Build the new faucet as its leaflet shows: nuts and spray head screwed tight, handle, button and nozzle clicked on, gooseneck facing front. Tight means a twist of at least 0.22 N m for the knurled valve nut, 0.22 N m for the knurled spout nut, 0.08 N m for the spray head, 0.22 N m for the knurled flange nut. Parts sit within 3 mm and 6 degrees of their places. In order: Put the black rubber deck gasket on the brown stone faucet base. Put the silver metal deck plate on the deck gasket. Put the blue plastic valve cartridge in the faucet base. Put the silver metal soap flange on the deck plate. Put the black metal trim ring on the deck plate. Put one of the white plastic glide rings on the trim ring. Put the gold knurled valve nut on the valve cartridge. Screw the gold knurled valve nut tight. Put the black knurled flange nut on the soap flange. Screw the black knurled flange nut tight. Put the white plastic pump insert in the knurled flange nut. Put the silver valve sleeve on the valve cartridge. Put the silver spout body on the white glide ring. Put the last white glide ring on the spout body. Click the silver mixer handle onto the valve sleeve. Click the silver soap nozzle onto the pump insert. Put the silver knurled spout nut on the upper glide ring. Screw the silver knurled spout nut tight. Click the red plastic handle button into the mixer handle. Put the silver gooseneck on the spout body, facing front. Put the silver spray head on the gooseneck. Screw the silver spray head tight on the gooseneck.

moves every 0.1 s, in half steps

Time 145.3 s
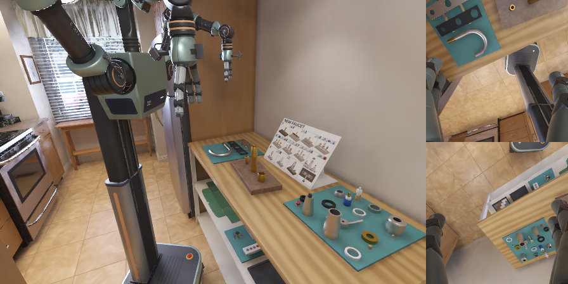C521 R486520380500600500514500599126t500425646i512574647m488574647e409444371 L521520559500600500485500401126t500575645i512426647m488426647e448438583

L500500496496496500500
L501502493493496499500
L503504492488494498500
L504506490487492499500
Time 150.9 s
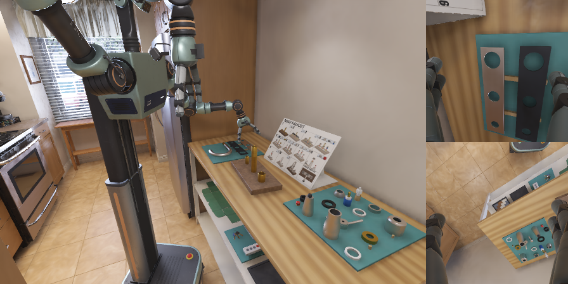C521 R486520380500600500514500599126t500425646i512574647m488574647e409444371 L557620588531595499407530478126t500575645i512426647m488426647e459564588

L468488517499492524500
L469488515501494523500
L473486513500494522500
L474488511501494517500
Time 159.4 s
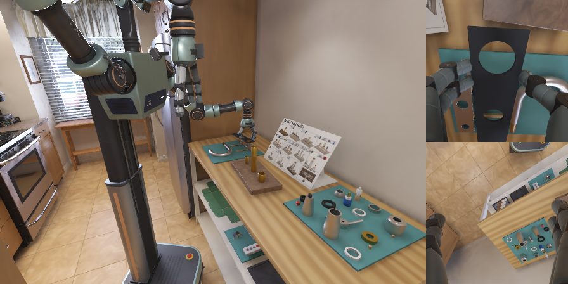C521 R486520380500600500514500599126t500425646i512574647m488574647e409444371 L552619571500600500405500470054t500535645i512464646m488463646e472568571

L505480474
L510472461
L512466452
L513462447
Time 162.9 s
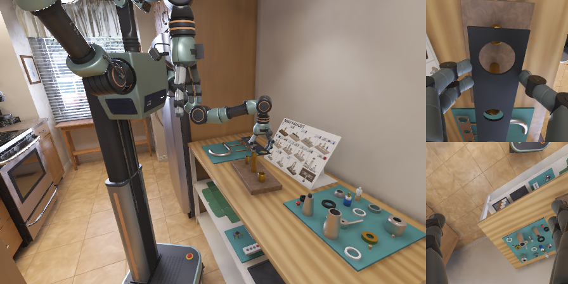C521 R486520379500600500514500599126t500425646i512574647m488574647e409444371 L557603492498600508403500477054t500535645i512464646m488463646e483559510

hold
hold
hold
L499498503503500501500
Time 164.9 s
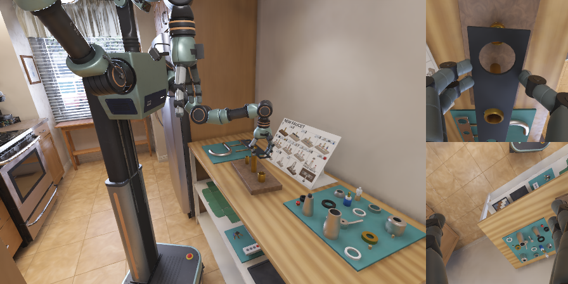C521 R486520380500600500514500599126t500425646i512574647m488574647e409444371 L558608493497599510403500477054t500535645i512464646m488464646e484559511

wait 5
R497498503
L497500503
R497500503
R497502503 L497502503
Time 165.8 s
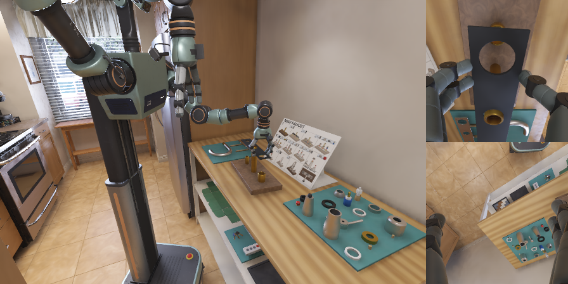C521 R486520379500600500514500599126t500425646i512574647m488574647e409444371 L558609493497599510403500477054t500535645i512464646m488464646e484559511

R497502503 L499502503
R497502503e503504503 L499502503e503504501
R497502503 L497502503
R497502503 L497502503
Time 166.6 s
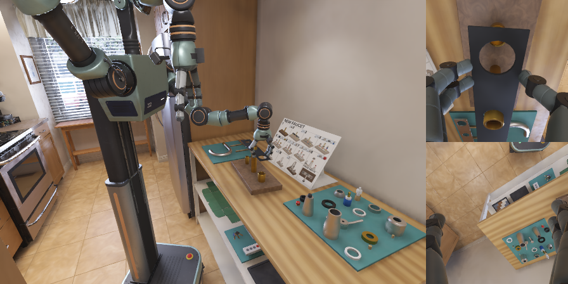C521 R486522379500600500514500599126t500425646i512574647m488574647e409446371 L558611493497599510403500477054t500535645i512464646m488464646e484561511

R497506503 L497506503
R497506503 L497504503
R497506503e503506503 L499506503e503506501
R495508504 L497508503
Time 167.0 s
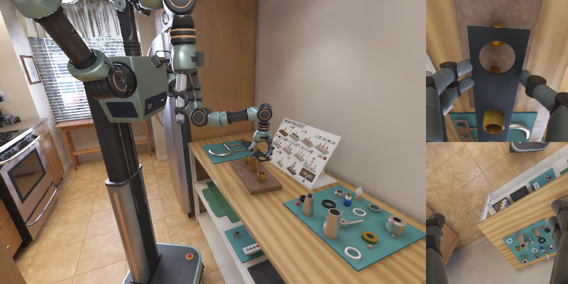C521 R486524380500600500514500599126t500425646i512574647m488574647e409448370 L558613493497599510403500477054t500535645i512464646m488464646e484563511

R497506503e503510503 L497508503e503510501
R497506503 L499506503
R497508503e505508502 L497508503e503510501
R497508503 L499506503
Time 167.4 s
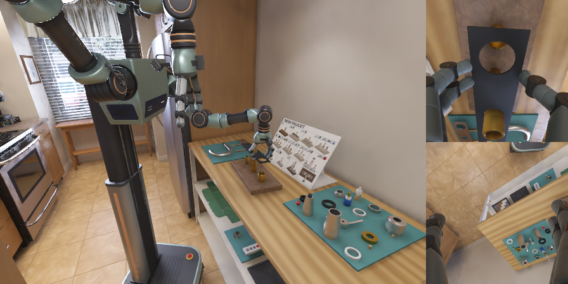C521 R486526380500600500514500599126t500425646i512574647m488574647e409450370 L558614493497599510403499477054t500535645i512464646m488464646e484565511

R497508503e503510503 L497510503e503512501
R497508503 L497508503
R497508503e503510503 L497510503e503512501
R497508503 L499508503
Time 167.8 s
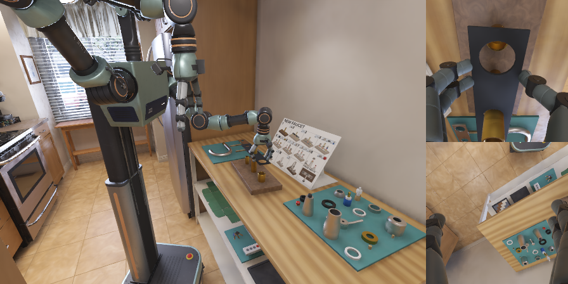C521 R486528380500600500514500599126t500425646i512574647m488574647e409452371 L558617493497599510403500477054t500535645i512464646m488464646e484567511

R497508503e503510503 L497510503e503512501
R497508503 L497508503
R497510503e503512503 L497510503e503512501
R497508503 L499508503
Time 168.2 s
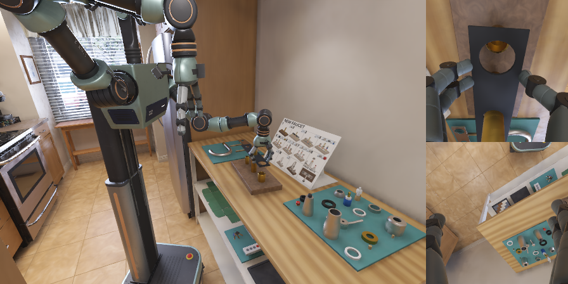C521 R486531380500600500514500599126t500425646i512574647m488574647e409454371 L558619493497599510403500477054t500535645i512464646m488464646e484570511

R497510503e503512503 L497510503e503512501
R497508503 L497508503
R497508503e503512503 L497510503e503512501
R496508502 L499508503
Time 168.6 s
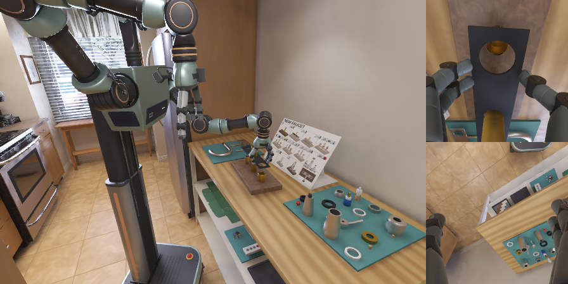C521 R486533380500600500514500599126t500425646i512574647m488574647e409457371 L558621493497599510403500477054t500535645i512464646m488464646e484572511

R497510503e505512502 L497510503e503510501
R497508503 L499508503
R497508503e503510503 L497510503e503512501
R497508503 L497508503
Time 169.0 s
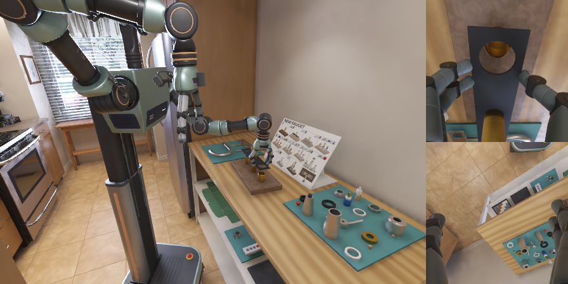C521 R486535380500600500514500599126t500425646i512574647m488574647e409459371 L558624493497599510403499477054t500535645i512464646m488464646e484574511

R497508503e503510503 L497508503e503512501
R497508503 L499506503
R497508503e505508502 L497508503e503510501
R497506503 L497506503
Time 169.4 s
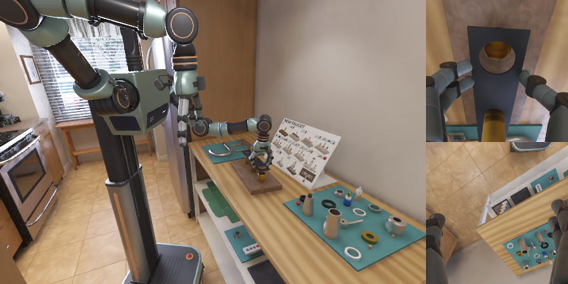C521 R486537380500600500514500599126t500425646i512574647m488574647e409461371 L558626493497599510403499477054t500535645i512464646m488464646e484576511

R497506503e503508503 L497508503e503510501
R497506503 L499506503
R497506503 L497508503
R497504503e505506502 L497504503e503506501
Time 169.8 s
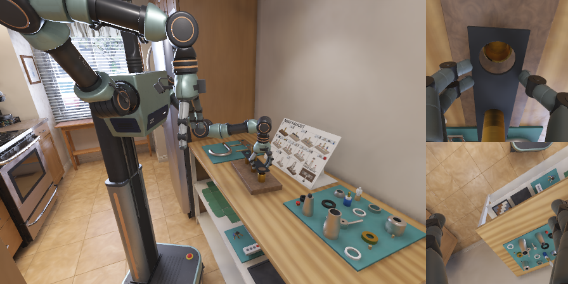C521 R486539380500600500514500599126t500425646i512574647m488574647e409463370 L558628493497599510403500477054t500535645i512464646m488464646e484578511

R497506503 L497506503
R497504503 L497504503
R497502503e503504503 L499504503e503504501
R497504503 L497506503
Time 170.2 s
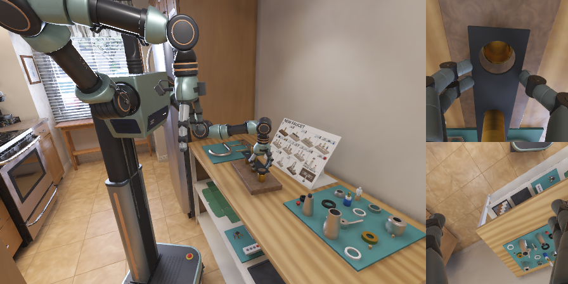C521 R486540380500600500514500599126t500425646i512574647m488574647e409464371 L558629493497599510403500477054t500535645i512464646m488464646e484579511

R497504503
L499502503
R497502503e503504503 Le503506501
R497502503 L497502503
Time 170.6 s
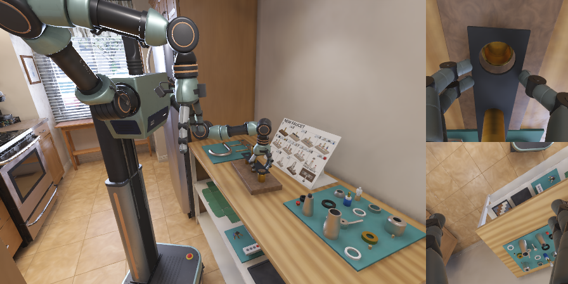C521 R486541380500600500514500599126t500425646i512574647m488574647e409465371 L558630493497599511403499477054t500535645i512464646m488464646e484580511

hold
R498498501 L497500503
R496500502
R497500503
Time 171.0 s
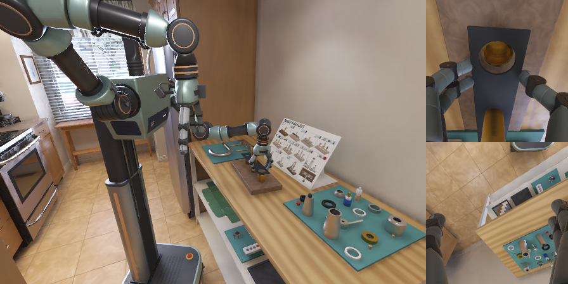C521 R486542379500600500514500599126t500425646i512574647m488574647e409466370 L558631493497599510403500477054t500535645i512464646m488464646e484581511

hold
hold
hold
L498500501
L498502501
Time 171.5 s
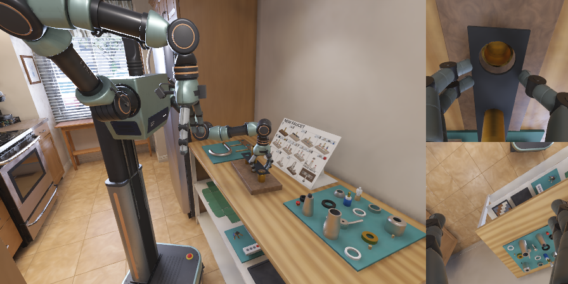C521 R486542380500600500514500599126t500425646i512574647m488574647e409466371 L558631493497599510403500477054t500535645i512464646m488464646e484581511

L498504501
L496506502
L496508502
L496508502
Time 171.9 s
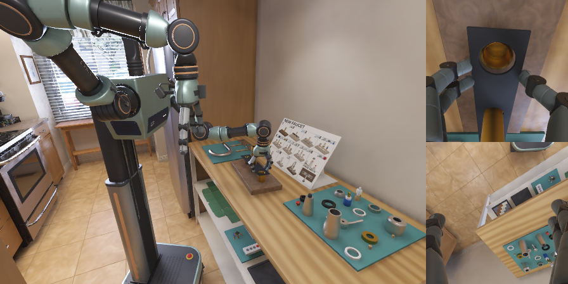C521 R486542380500600500514500599126t500425646i512574647m488574647e409466371 L558633493497599510403499476054t500535645i512464646m488464646e483581511

L499508503
L499508503
L499508503
L499508503
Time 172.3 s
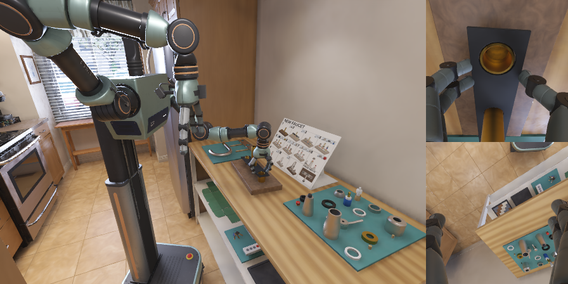C521 R486542380500600500514500599126t500425646i512574647m488574647e409466371 L558635493497599510403500477054t500535645i512464646m488464646e484581512

L497510503
L496508502
L496510502
L499508503
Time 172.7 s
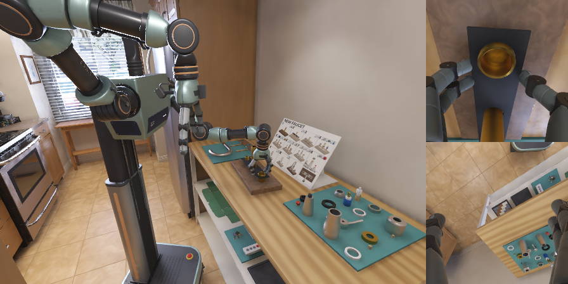C521 R486542380500600500514500599126t500425646i512574647m488574647e409466371 L558637493497599510403499477054t500535645i512464646m488464646e483582512

L499508503
L499508503
L499508503
L497508503
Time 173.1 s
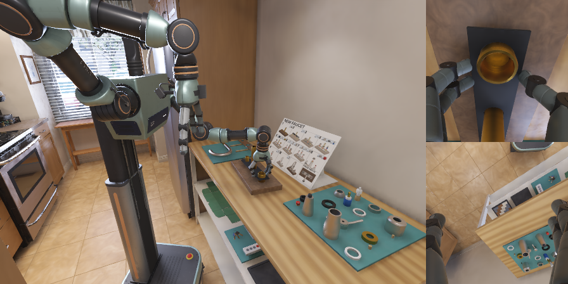C521 R486542380500600500514500599126t500425646i512574647m488574647e409466371 L558640493497599510403499477054t500535645i512464646m488464646e484582512

L497508503
L496510502
L497508503i500518497
L499506503
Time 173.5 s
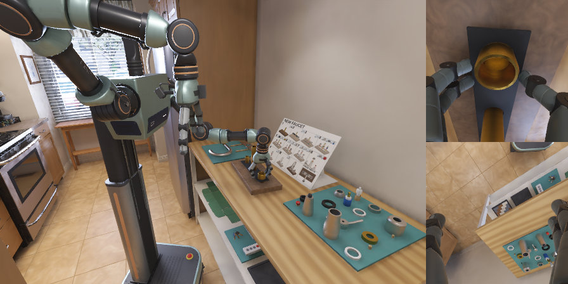C521 R486542380500600500514500599126t500425646i512574647m488574647e409466371 L558642493497599510403499477054t500535645i512464646m488464646e484582512

L498504501
L498502501
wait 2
Lt500488498i500509499m500509499
Lt500501500i500501500m500501500
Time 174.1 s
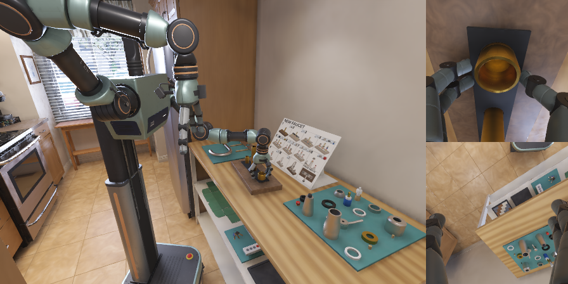C521 R486542380500600500514500599126t500425646i512574647m488574647e409466371 L558643493497599510403500476054t500535645i512464646m488463646e484582512

Lt500501500i500499500m500498500
Lt500502500i500497500m500497500
Lt500503500i500496500m500496500
L497500503t500508500i500492500m500493500
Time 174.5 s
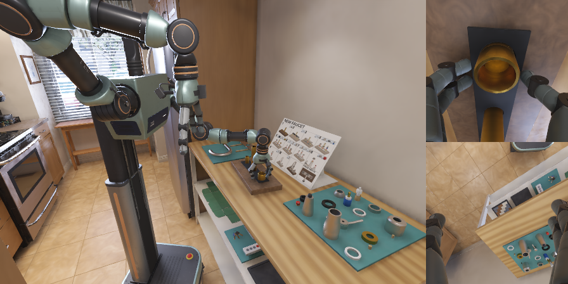C521 R486542380500600500514500599126t500425646i512574647m488574647e409466371 L558643493497599510403500477061t500539645i512462646m488460647e484582512

Li500491501m500495500
Li500491501m500497500
Lt500502500i500492501
Li500493500
hold
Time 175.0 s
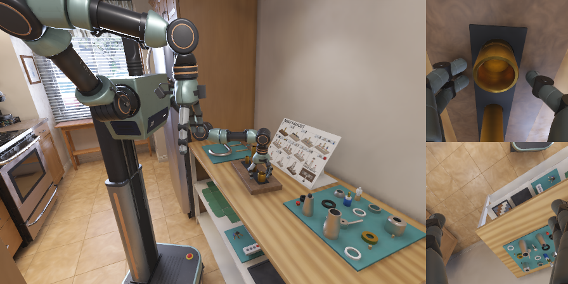C521 R486542380500600500514500599126t500425646i512574647m488574647e409466371 L558642493497599510403500477072t500545646i512455647m488456647e483582512

Li500495500
hold
hold
L501484502496500500500i500497500
L501464502491500499500i500498500
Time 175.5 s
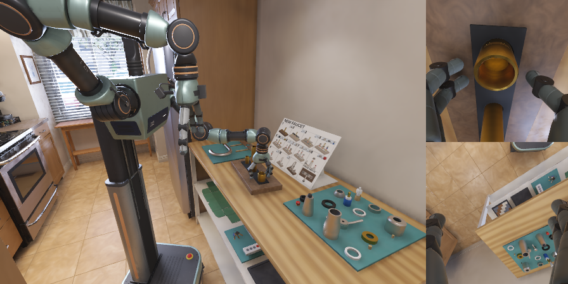C521 R486542380500600500514500599126t500425646i512574647m488574647e409466371 L558641493498600509403500477074t500545646i512451647m488456647e483582512

L505444502488500496500i500503500
L508438503486500497500i500505500
L521444509488500498500
L536458520493500499500
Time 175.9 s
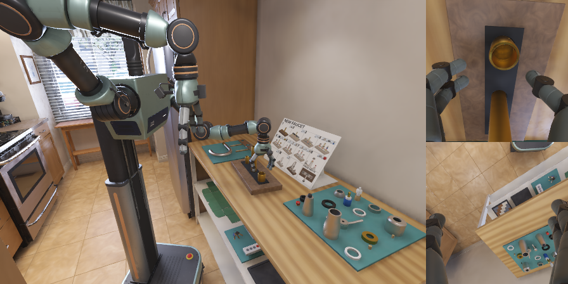C521 R486542380500600500514500599126t500425646i512574647m488574647e409466371 L561629494500600500403500477072t500545646i512455647m488456647e484582514

L553472528
L559484534
L556490542
L552490552
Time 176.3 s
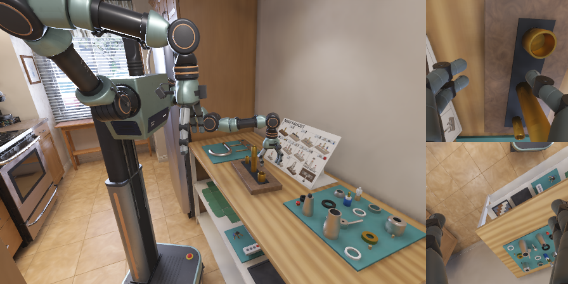C521 R487542380500600500514500599126t500425646i512574647m488574647e409466371 L574627501499600500403499477072t500545646i512456647m488456647e495572520

L542492559
L535492563
L526494567
L516494569
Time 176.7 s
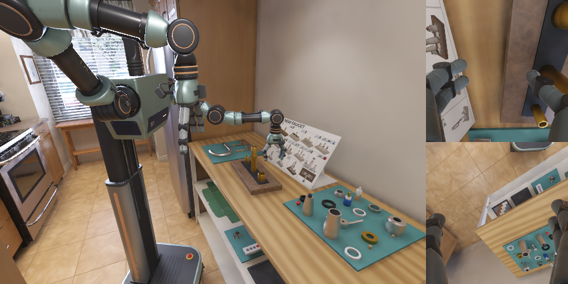C521 R486542380500600500514500599126t500425646i512574647m488574647e409466370 L581626514499600499403499477072t500545646i512456647m488456647e502564527

L502496573
L490498576
L485500578
L483498574
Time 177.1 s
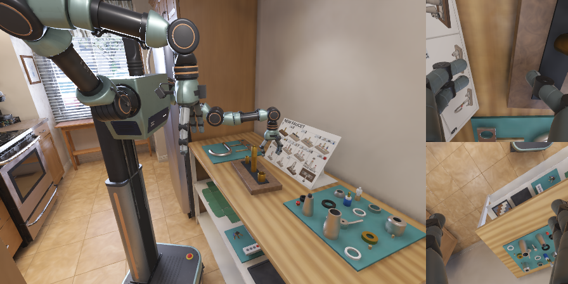C521 R486542380500600500514500599126t500425646i512574647m488574647e409466370 L580625530500600499403500477072t500545646i512456647m488456647e501569536

L482498577
L481500575500498500500
L481500575
L480500573500496500500
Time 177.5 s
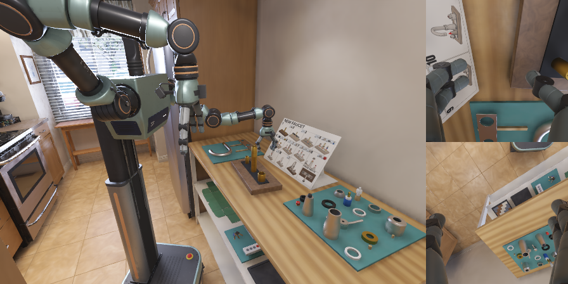C521 R486542380500600500514500599126t500425646i512574647m488574647e409466370 L577626545500600499403500476072t500545646i512456647m488456647e497574545

L480500571500496500500
L480502571500496500500
L480502573500496500500
L483500574500494500500
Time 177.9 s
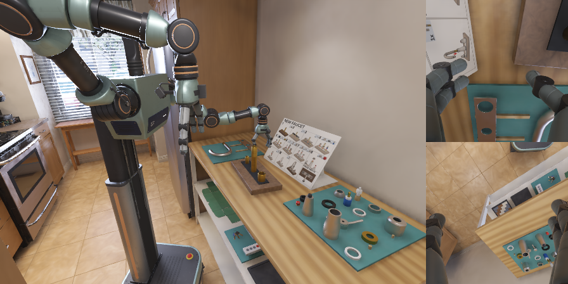C521 R486542380500600500514500599126t500425646i512574647m488574647e409466370 L573626560500600499404500473072t500545646i512456647m488456647e494576555

L483498574
L482496572500496500500
L483498574
L484496576500496500500
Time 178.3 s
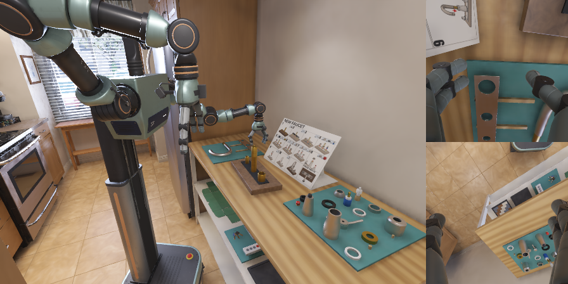C521 R486542380500600500514500599126t500425646i512574647m488574647e409466370 L570626575500600499405500470072t500545646i512456647m488456647e491575565

L486498575
L486498575
L487500574
L489498572
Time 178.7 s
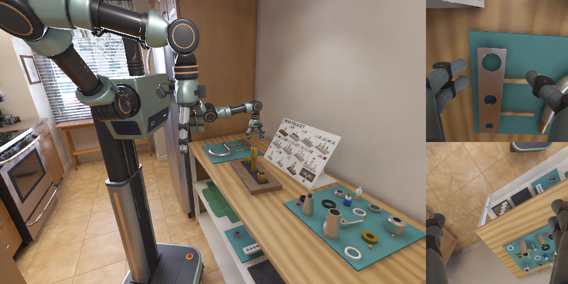C521 R486542380500600500514500599126t500425646i512574647m488574647e409466371 L568626589500600499405500469072t500545646i512456647m488456647e490572573

L489498567
L490498558
L492498542
L493496529
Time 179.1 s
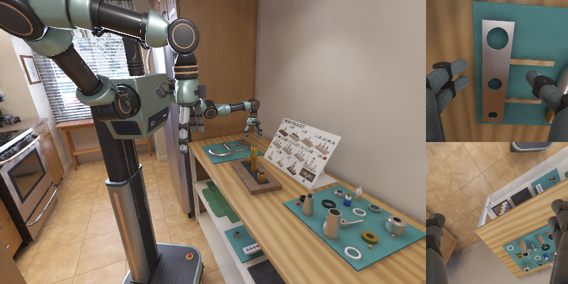C521 R486542380500600500514500599126t500425646i512574647m488574647e409466371 L567626601500600499405500469072t500545646i512456647m488456647e490568578

L493496516
hold
hold
hold
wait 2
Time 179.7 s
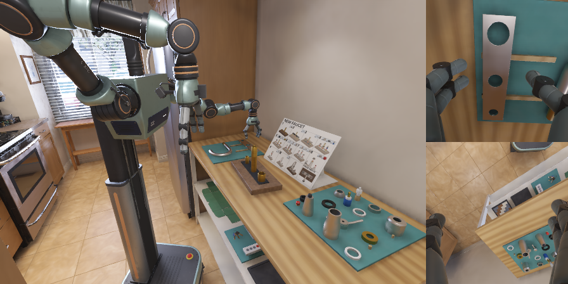C521 R486542380500600500514500599126t500425646i512574647m488574647e409466371 L566626603500600499405500469072t500545646i512456647m488456647e490567579

L496498495
hold
hold
hold
R497504499e503504503 L498502501e506502498
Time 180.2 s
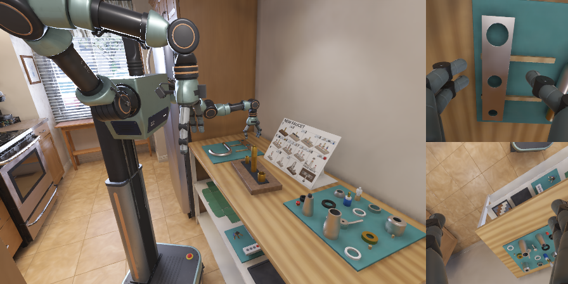C521 R486542380500600500514500599126t500425646i512574647m488574647e409466371 L566626603500600499405500469072t500545646i512456647m488456647e490567579

R497516499e503518503 L498514501e506516498
R496532500e503534503 L497532499e503532497
R496544500e504542498 L497544499e503540497
R497552499e505546496 L497552499e504542494
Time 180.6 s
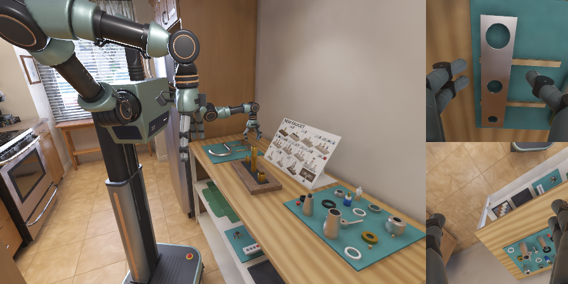C521 R486547380500600500514500599126t500425646i512574647m488574647e409472370 L566631603500600499405500469072t500545646i512456647m488456647e490573578

R497548499e506542498 L497546499e505540496
R497540499e503538503 L497538499e503540497
R496528500e500534511 L497526499e503540501
hold
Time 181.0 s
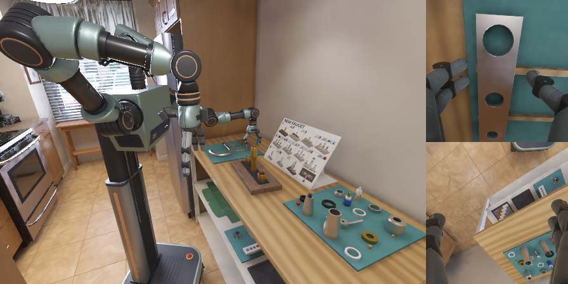C521 R486557380500600500514500599126t500425646i512574647m488574647e409481370 L566641603500600499405500469072t500545646i512456647m488456647e490582578

hold
hold
hold
L497500499
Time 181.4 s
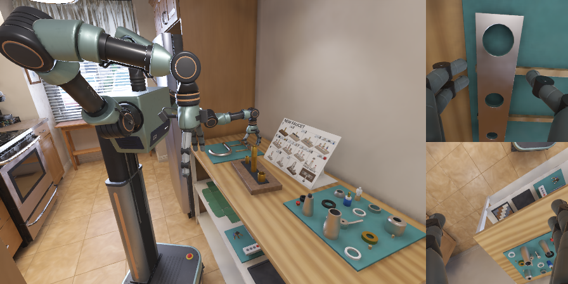C521 R486557380500600500514500599126t500425646i512574647m488574647e409482371 L566642603500600499405500469072t500545646i512456647m488456647e490583579

Li500501500
L498502496
L498504494497500499500t500499500m500501500
L499506492t500495500i500504500m500504500
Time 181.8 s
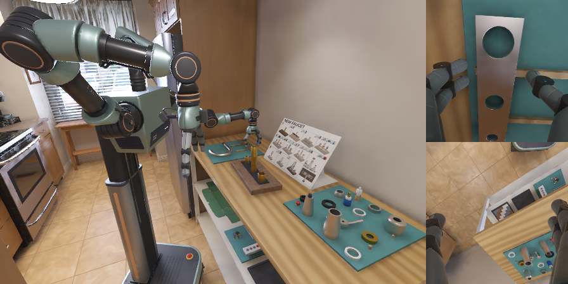C521 R486558380500600500514500599126t500425646i512574647m488574647e409482370 L566642602500600499405500469072t500545646i512456647m488456647e490583578

L501506491497502499500t500499500i500501500m500501500
L502506488497502497500t500499500i500501500m500501500
L501504491497500497500
L499506492497500499500
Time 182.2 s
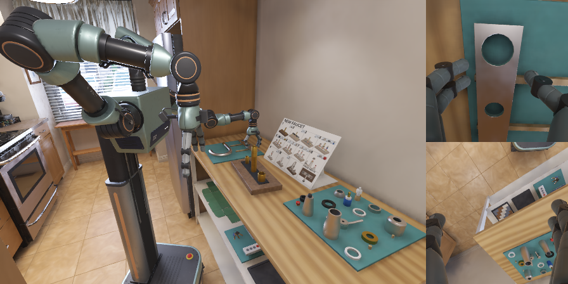C521 R486558380500600500514500599126t500425646i512574647m488574647e409482370 L567644600501600497405500470068t500543646i512458647m488458647e490584578

L500506494497500499500
L498508494497500499500
L497508497
L497508499
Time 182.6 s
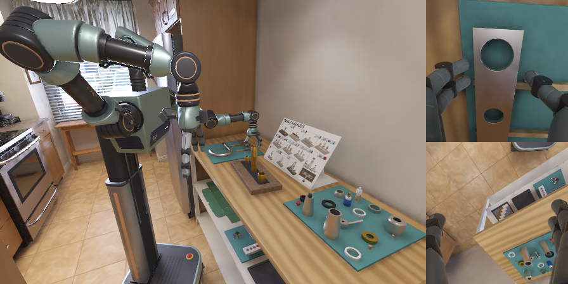C521 R486558380500600500514500599126t500425646i512574647m488574647e409482370 L567646599502600495405500470068t500543646i512458647m488458647e490584578

L497508499
L497510499
L497510499
L497506499
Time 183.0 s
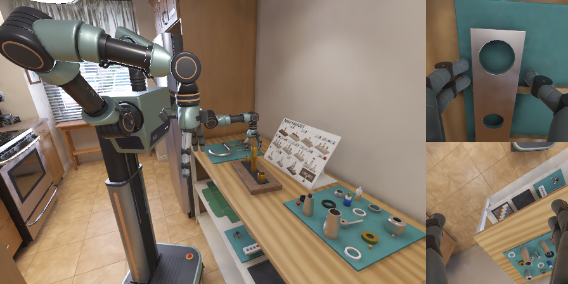C521 R486558380500600500514500599126t500425646i512574647m488574647e409482370 L567648599502600495405500470068t500543646i512458647m488458647e491584577

hold
hold
Lt500497500i500503500m500503500
Lt500495500i500505500m500505500
hold
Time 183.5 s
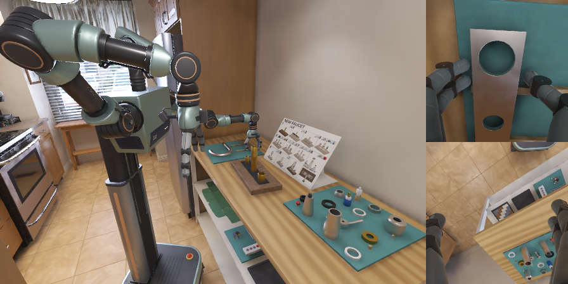C521 R486558380500600500514500599126t500425646i512574647m488574647e409482370 L567649599502600495405500470064t500541646i512460647m488459646e491584577

Lt500495500i500505500m500505500
Lt500495500i500505500m500505500
L497498499t500495500i500505500m500505500
Lt500499500i500499500m500505500
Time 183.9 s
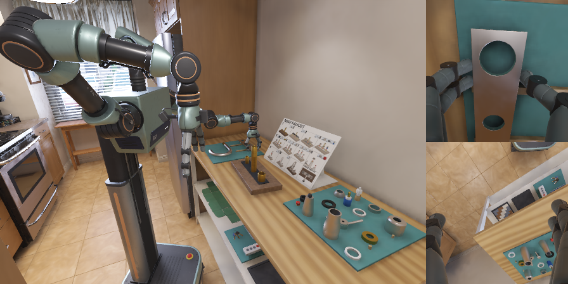C521 R486558380500600500514500599126t500425646i512574647m488574647e409482370 L567649599502600495405500470056t500536646i512464647m488463647e491584577

Lt500496500i500503500m500503500
Lt500485497i500512498m500511499
Lt500474492i500520495m500519496
Lt500471490i500523494m500523495
Lt500471490i500524494m500524494
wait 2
L497494499
L497490499503500501500
L497482499
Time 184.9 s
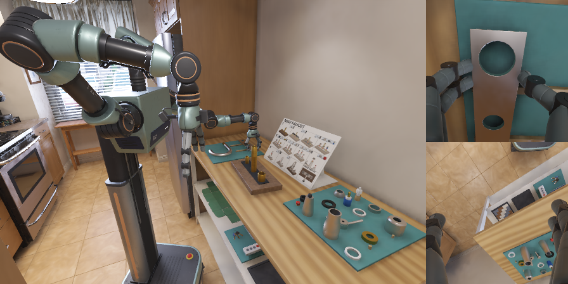C521 R486558380500600500514500599126t500425646i512574647m488574647e409482370 L567648599502600496405500469052t500534645i512465646m488465646e490584577

L497478499505500502500
R497498499 L497476499
L497476497505500502500
L497476499505500502500
